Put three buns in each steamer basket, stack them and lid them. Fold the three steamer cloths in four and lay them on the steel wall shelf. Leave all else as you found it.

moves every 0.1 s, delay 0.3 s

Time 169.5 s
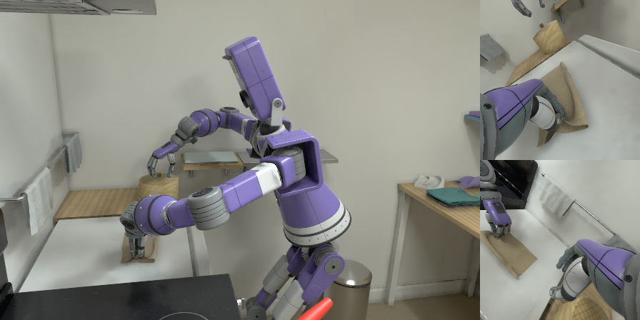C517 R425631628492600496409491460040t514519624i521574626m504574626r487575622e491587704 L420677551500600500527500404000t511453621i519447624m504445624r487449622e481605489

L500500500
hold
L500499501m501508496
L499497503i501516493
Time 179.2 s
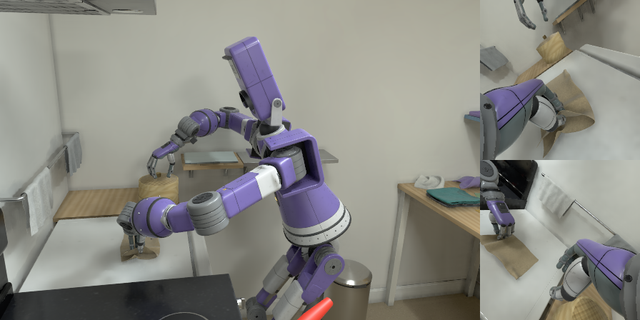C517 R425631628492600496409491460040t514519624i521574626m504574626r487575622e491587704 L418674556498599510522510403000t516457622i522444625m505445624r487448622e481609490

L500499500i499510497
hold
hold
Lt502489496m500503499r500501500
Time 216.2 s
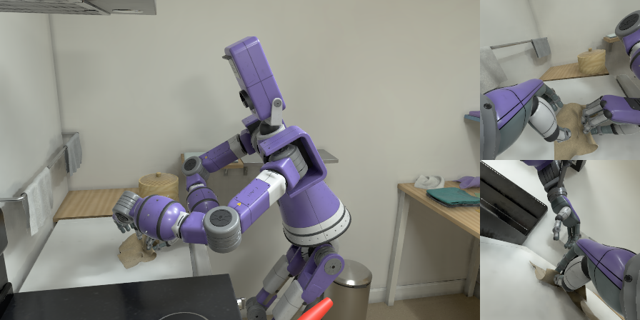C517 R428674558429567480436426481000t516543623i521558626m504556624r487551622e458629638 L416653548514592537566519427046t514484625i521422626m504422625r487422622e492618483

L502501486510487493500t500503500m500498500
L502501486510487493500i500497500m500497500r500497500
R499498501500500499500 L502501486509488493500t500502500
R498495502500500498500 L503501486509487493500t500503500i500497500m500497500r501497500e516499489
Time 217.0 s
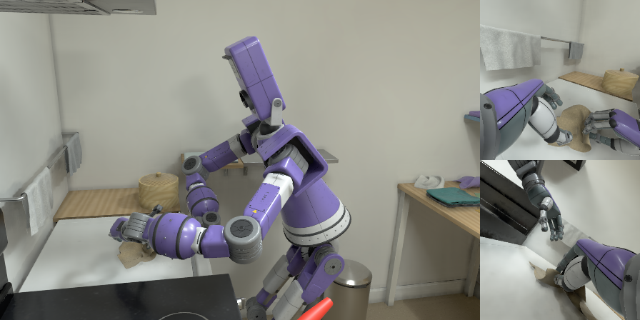C517 R428673558430568480435427481000t516543622i520558625m504556624r487551622e458629639 L418653537511575565591519462057t515489625i521417626m504417625r487416622e505621476

R493479503502500494500e492482508 L502501488509487494500m500498500
R493480503501500494500e492482507 L502501487509487493500t500502500i500497500m500497500r500497500
R494480502501500494500e494483507 L503501487509488493500t500502500
R495480502502500493500e495484507 L504501488509488494500t500503500i500498500m500498500r500498500
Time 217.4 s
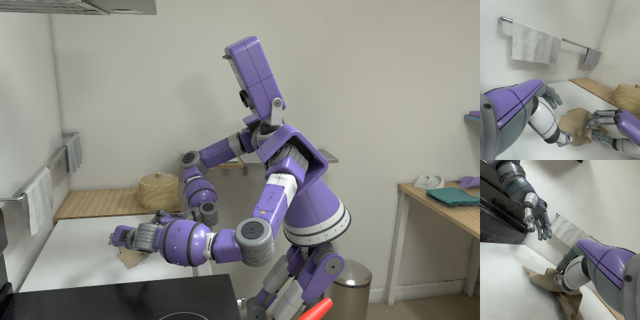C517 R426666559435574482429432480000t516543623i520558625m504556624r487551622e456624642 L419653532504565576597514483062t515492625i521415626m504415625r487414622e512620472

R494480503502500492500e495482507 L503500489508489494500t500502500
R494481503502500492500 L503501492507491495500i500499500m500499500r500499500
R494479502502500493500 L502500494505493497500
R494480501502499493500 L502501495504495497500
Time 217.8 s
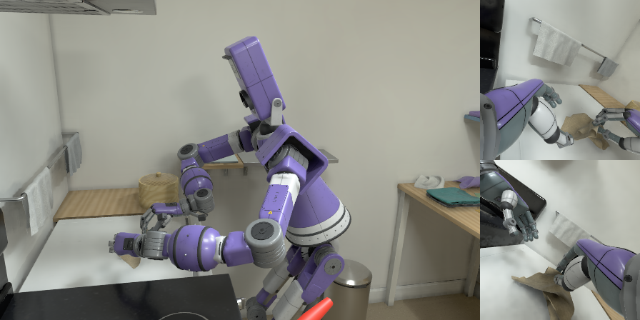C517 R424658560442579483424439478000t516543623i520558625m504556624r487551622e453617645 L420652527495554584600507502067t515494625i521412626m504412625r487411622e519619470

R495480501502499493500
R494480501502500492500e496481503
R493480501502500493500e496480502
R493479501501500493500
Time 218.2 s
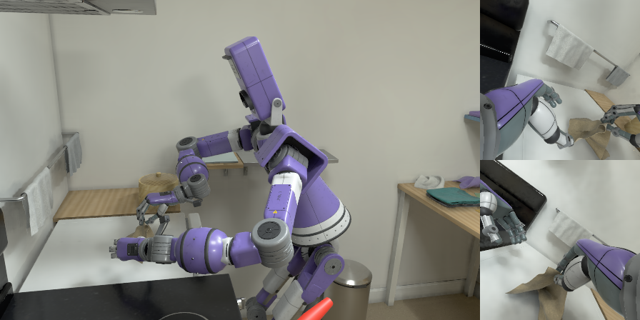C517 R421649561452586486417450476000t516543623i520557625m504556624r487551622e451608648 L421652524488547587599500513069t515495625i521411626m504411625r488411622e522618468

R495480501501500493500
R495479501502500493500
R494480502502499493500
R493481502502499493500
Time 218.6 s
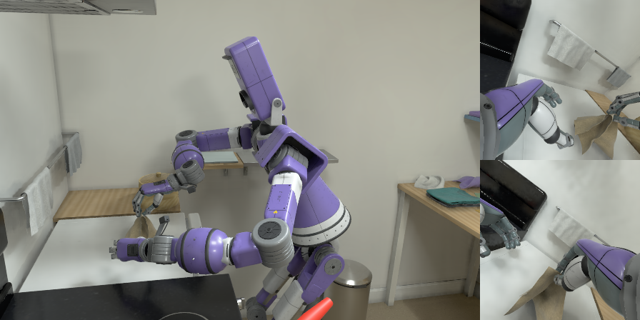C517 R419641561461591488412459475000t516543623i520557625m504556624r487551622e450601649 L421652524488547588599500513069t515495625i521411626m504411625r488411622e522618468

R494483502502500494500e499484501
R495486501501500495500e499486499
R497488500501500497500
R498493501501500497500
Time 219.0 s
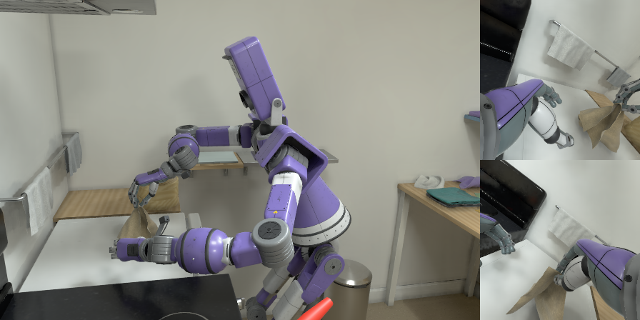C517 R417634562469595491409468473000t516543623i520557625m504556624r487551622e449597649 L421652524488547588599500513069t515495625i521411626m504411625r488411622e522618468

hold
hold
hold
hold
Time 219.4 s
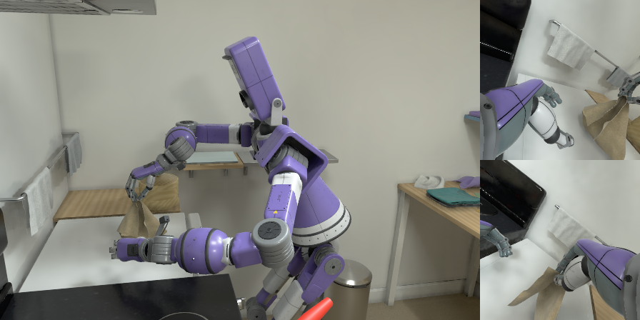C517 R416629562475596493408474472000t516543623i520557625m504556624r487551622e449592649 L421652524488547588599500513069t515495625i521411626m504411625r488411622e522618468

hold
hold
hold
hold
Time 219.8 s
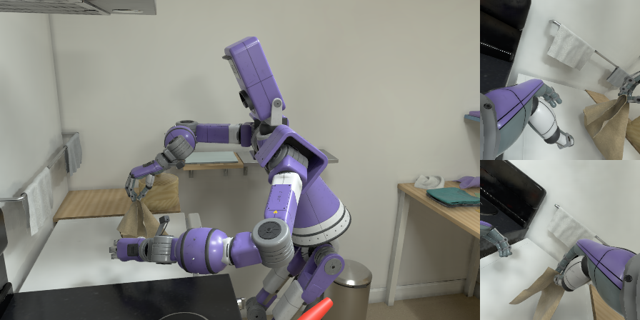C517 R416629562475597493408474472000t516543623i520557625m504556624r487551622e449592649 L421652524488547588599500513069t515495625i521411626m504411625r488411622e522618468

hold
hold
hold
hold
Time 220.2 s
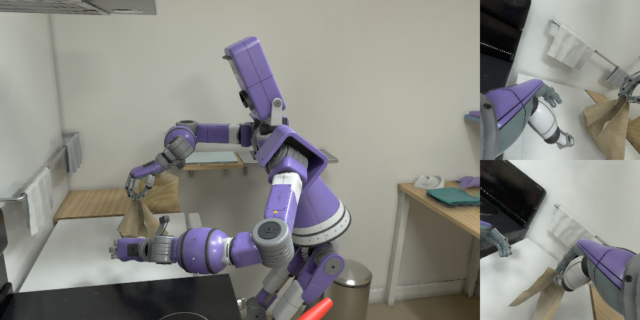C517 R416629563475597493408474472000t516543623i520557625m504556624r487551622e449592649 L421652524488547588599500513069t515495625i521411626m504411625r488411622e522618468

hold
L501500503501498500500
L502500506502497501500
L503501511502495501500
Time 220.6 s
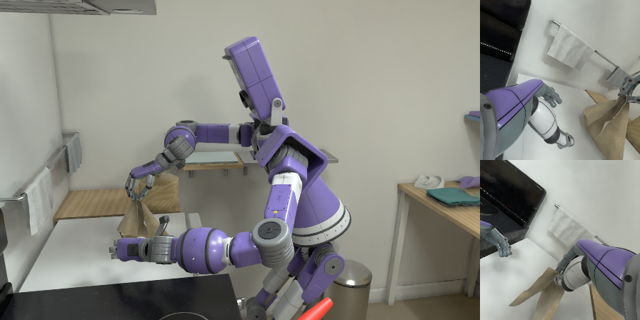C517 R416629563475597493408474472000t516543623i520557625m504556624r487551622e449592649 L421652524488547588599500513069t515495625i521411626m504411625r488411622e522618468

L504500514503494501500i500499500
L504500516504494501500t500496500i500502500m500502500
L504501516504494501500t500499500i500501500m500501500r500501500
L503500517504493501500t500497500m500501500
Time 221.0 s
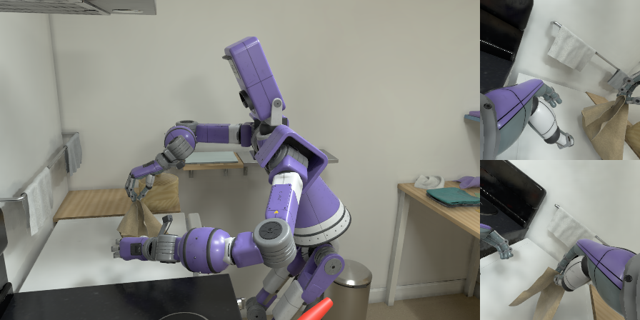C517 R416629562475597493408474472000t516543623i520557625m504556624r487551622e449592649 L422653528483545588598500518069t515495625i521411626m504411625r488411622e523618468

L504499517504493501500t500501500
L505499516505494501500
L505500515504494501500i500499500r500501500
L504502516504493501500i500501500
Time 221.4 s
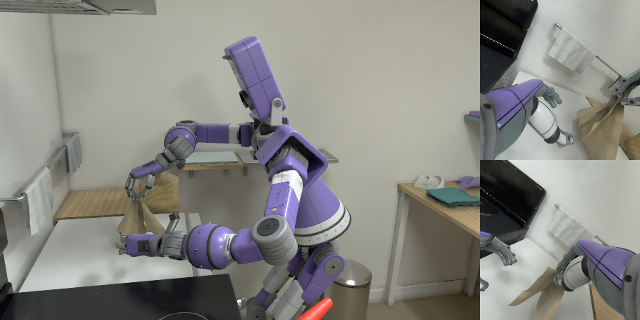C517 R416629562475597493408474472000t516543623i520557625m504556624r487551622e449592649 L423652534474539588596501528066t515493625i521412626m504412625r488411622e523615467

L502501516504493501500t500499500m500501500r500501500
L502504516503495500500t500497500
L500503516501497500500t500499500m500502500r500501500
L498504516t500498500i500501500
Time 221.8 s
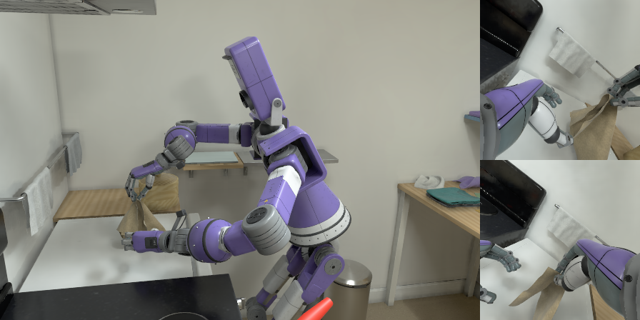C517 R416629562475597493408474472000t516543623i520557625m504556624r487551622e449592649 L424652541465533588593501537067t515494625i521412626m504412625r488412622e517608466

L496504515t500493500i500504500m500503500r500502500
L495505514t500500499i499500500m500501500
L494504514t500496500i500503500m500502500
L494504513t500502500i500501500m501500500r500501500
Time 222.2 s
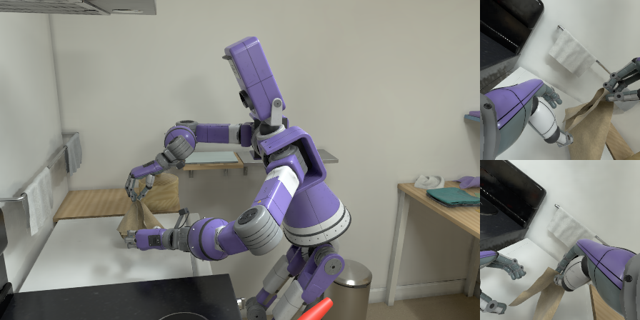C517 R416629563475597493408474472000t516543623i520557625m504556624r487551622e449592649 L423653547462532587591500540063t515492625i521413626m504414625r488413622e513610468

L495505511m500501500
L497504509
L498503506
hold
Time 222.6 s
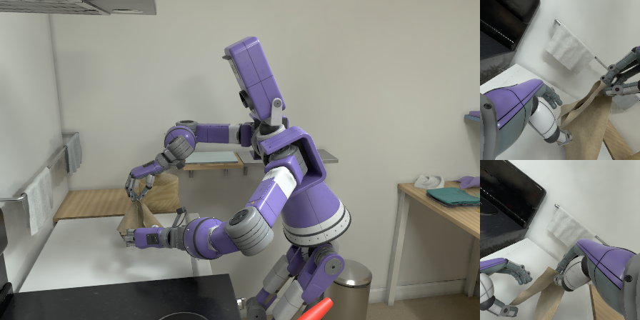C517 R416629563475597493408474472000t516543623i520557625m504556624r487551622e449592649 L420655553462532587591500540058t515489625i521416626m504416625r488414622e507612471

L500501500501500500500
hold
L500500500
hold
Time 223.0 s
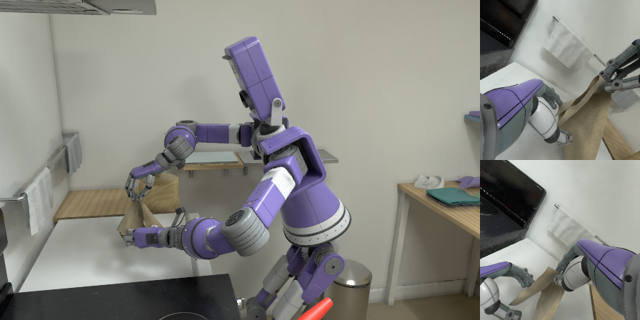C517 R416629563475597493408474472000t516543623i520557625m504556624r487551622e449592649 L420656555462532587592500540059t515490625i521416626m504416625r488415622e505613472

hold
L500499497499501500500
L500498494499503500500t500501500i500499500m500499500
L500497490498505500500
L499496487498507499500t500502500m500498500r500499500
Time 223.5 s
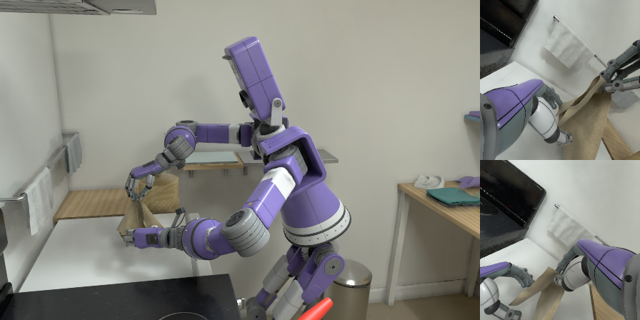C517 R416629563475597493408474472000t516543623i520557625m504556624r487551622e449592649 L420656555462531587592500540059t515490625i521416626m504416625r488415622e505614472

L499494484498508500500i500499500m500499500
L499494482497510499500i500499500m500499500
L499493481496511499500r500499500
L498493480496511499500t500501500i500499500m500499500r500499500
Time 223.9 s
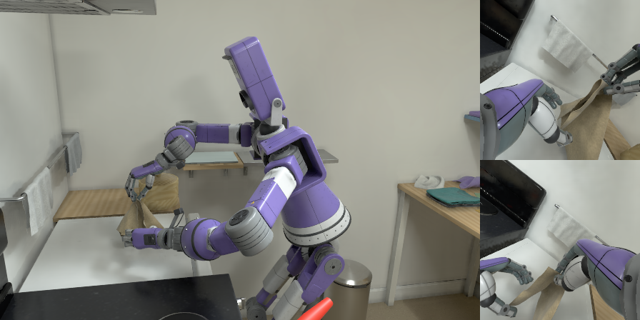C517 R416629563475597493408474472000t516543623i520557625m504556624r487551622e449592649 L420655551467533589594501534061t515491625i521415626m504415625r488415622e508612471

R500499500498500500500 L499495479496510499500
R500497501497500499500 L499493481497510500500t500502500i500498500m500498500r500499500
R499495502495501499500 L499489483497510500500m500499500
R499494503494501498500 L500489484497510499500m500499500r500499500
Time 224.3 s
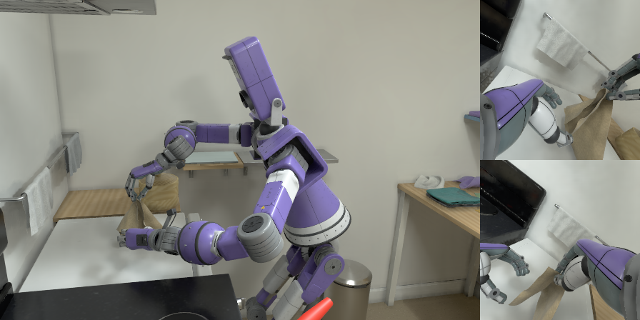C517 R416629563475597493408474472000t516543623i520557625m504556624r487551622e449592649 L420652544481538591598501520063t515492625i521414626m504414625r488413622e516617469

R499493503492500498500 L500484482495507500500
R499492504491500497500 L501481482492504500500m500499500r500499500
R499492504490501497500 L502477483491501500500
R499492504490501497500 L502475485491501500500t500501500i500499500r500499500
